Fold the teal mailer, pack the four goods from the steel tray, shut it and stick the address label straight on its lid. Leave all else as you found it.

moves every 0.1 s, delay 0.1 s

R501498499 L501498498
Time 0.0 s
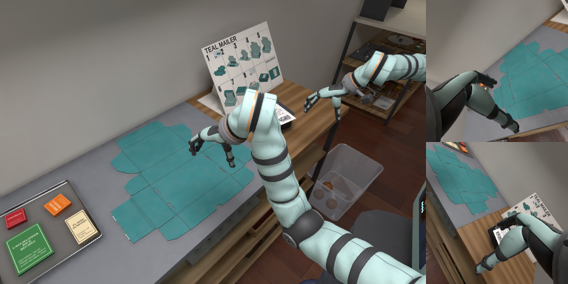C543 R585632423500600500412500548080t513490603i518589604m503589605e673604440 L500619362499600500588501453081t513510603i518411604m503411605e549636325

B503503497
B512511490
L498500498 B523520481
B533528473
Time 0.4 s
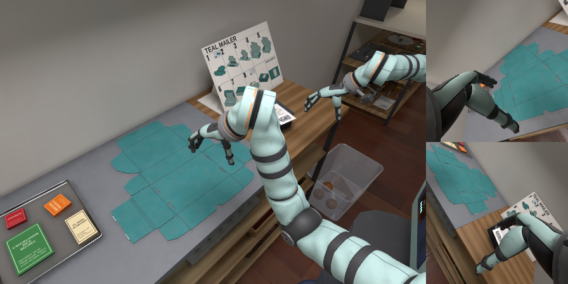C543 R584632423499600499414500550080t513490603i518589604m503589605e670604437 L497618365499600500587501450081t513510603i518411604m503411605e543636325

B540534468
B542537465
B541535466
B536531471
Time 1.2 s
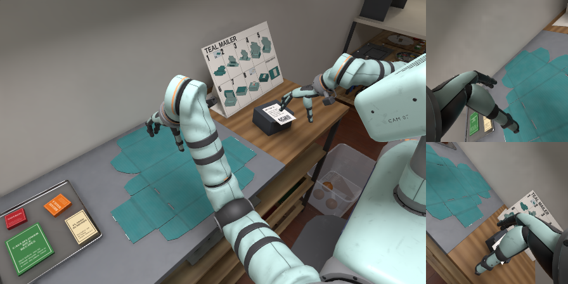C543 R565632423500600500422501563080t513490603i518589604m503589605e656605424 L470619378500600500579500438081t513510603i518411604m503411605e514635333

hold
B501501499
B503503498
B504503497
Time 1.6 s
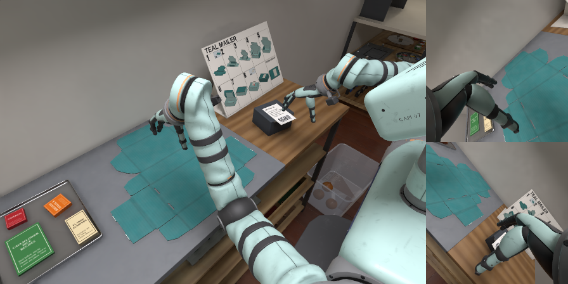C543 R566632423500600500422500563080t513490603i518589604m503589605e655604424 L471618379499600500578501438081t513510603i518411604m503411605e512636333

B504503497
B504504497
B504505496
B505505495
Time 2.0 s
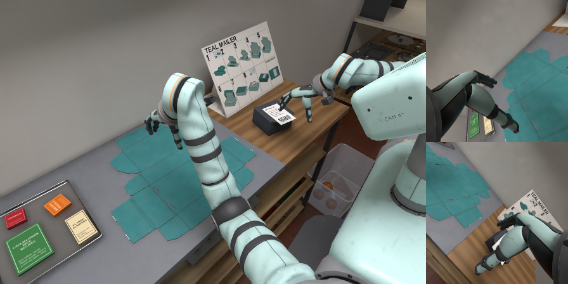C543 R564632423500600499423500564080t513490603i518589604m503589605e654604423 L469619380499600500578501437081t513510603i518411604m503411605e510636333

B506505495
B507506495
B507506494
B507506494
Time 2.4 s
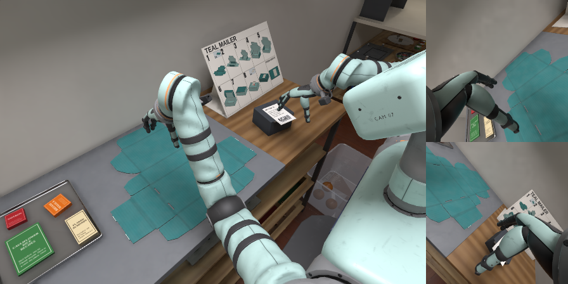C543 R562632423500600500424500565080t513490603i518589604m503589605e652604422 L466619382499600500577501436081t513510603i518411604m503411605e507636335

B507507494
B508507493
B508507493
B508507493
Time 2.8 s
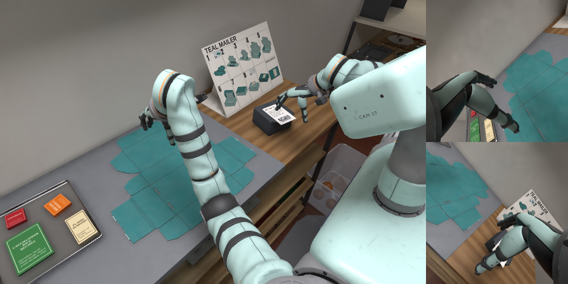C543 R560632423500600500425500567080t513490603i518589604m503589605e650604420 L464619384499600500575501434081t513510603i518411604m503411605e503636336

B508507493
B508507494
B508507494
B507507494
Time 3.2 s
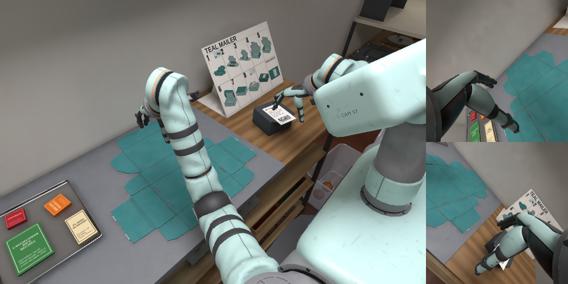C543 R558632424500600500427500568080t513490603i518589604m503589605e647604419 L460619386499600500574501433081t513510603i518411604m503411605e499636338

B507507494
B507507494
B507506494
B507506494
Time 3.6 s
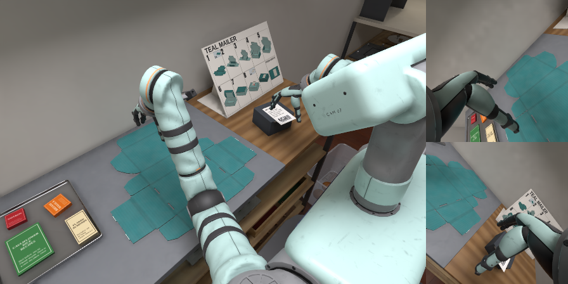C543 R556632424500600500428500569080t513490603i518589604m503589605e646604418 L458619388499600500573501432081t513510603i518411604m503411605e496636338

B506506495
B506505495
B505504495
B504504496
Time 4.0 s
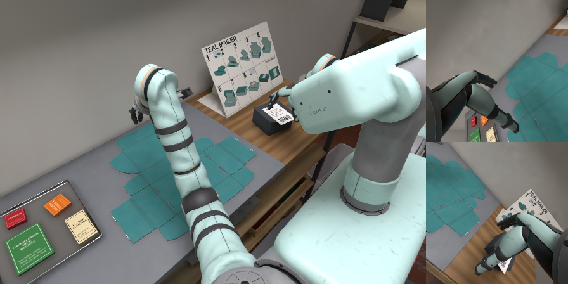C543 R554632424500600500429500570080t513490603i518589604m503589605e644604416 L455619390499600500572501430081t513510603i518411604m503411605e493636340

B504504497
B504503497
B503502498
B502502499
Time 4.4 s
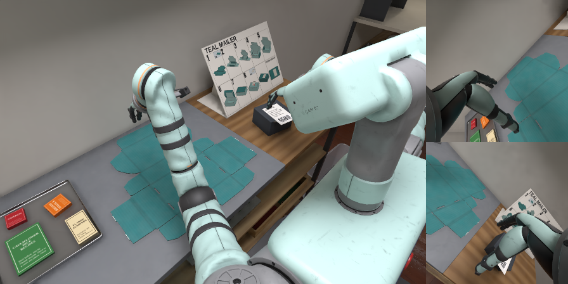C543 R553632425500600500430500571080t513490603i518589604m503589605e643604416 L454619391499600500571501430081t513510603i518411604m503411605e491636341

hold
hold
hold
hold
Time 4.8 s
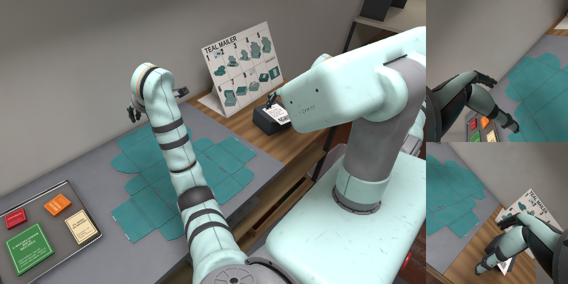C543 R553632425500600500430500571080t513490603i518589604m503589605e642604416 L454619391499600500571501430081t513510603i518411604m503411605e490636341

hold
hold
hold
hold
hold
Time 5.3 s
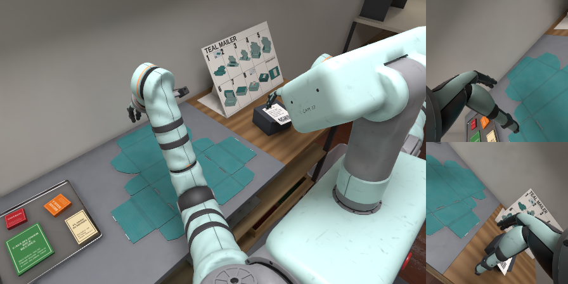C543 R553632425500600500430500571080t513490603i518589604m503589605e642604416 L454619391499600500571501430081t513510603i518411604m503411605e490636341

hold
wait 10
L502508497500504500500t500499500i500501500m500501500
L504518496500508500500t500494501i500506501m500507500e490518487
L505522495500510500500t500489501i500511501m500512500e483523482
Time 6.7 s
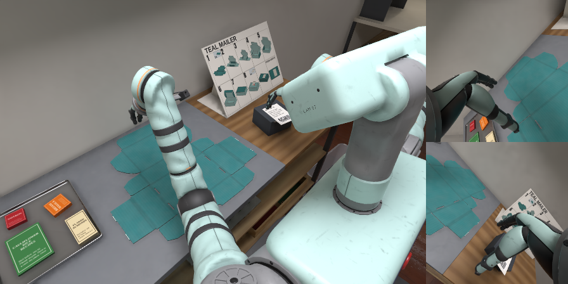C543 R553632425500600499430500571080t513490603i518589604m503589605e642604416 L455623391499600500567501426081t513508604i518413605m503412605e489639338

L506524496500511500500t500485501i500514501m500512500e481523479
L506527496500512499500t500487500i500512500m500512500e477522475
L506529496501513499500t500489500i500511500m500512500e471521470
L507531495500514499500t500488500i500511500m500512500e468519466
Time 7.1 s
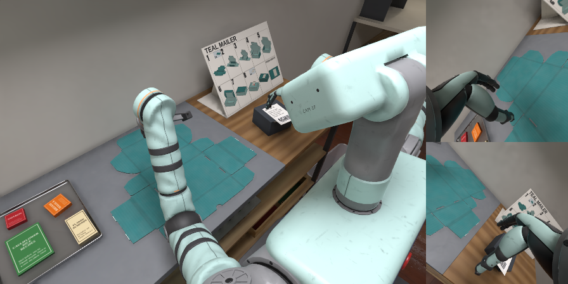C543 R553632425500600499430500571080t513490603i518589604m503589605e642604416 L457635390498600501553501415051t513493605i518429606m503428605e479649327

L507532495500514499500t500487500i500512500m500512500e468515465
L508532495500514499500t500489500i500512500m500512500e472511465
L509532495501514499500t500492500i500506500m500505500e476509466
L508532496501515499500t500497500i500504500m500505500e482508470
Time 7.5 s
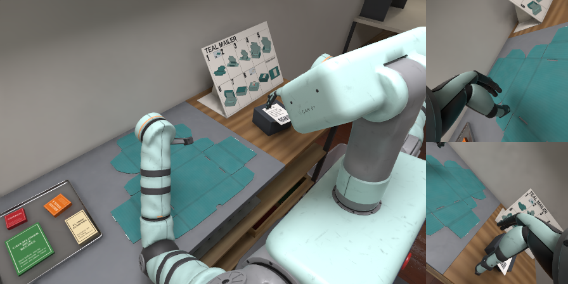C543 R553632425500600500430500571080t513490603i518589604m503589605e642604416 L461650388498600501534501406025t513480605i518442606m503442605e468655312

L507531496500515499500t500501500i500502500m500501500
L508530496500514499500t500494498i500506498m500504499
L508530496500513499500t500498500i500501500m500501500
L506528496500512499500t500495499i500503499m500502499
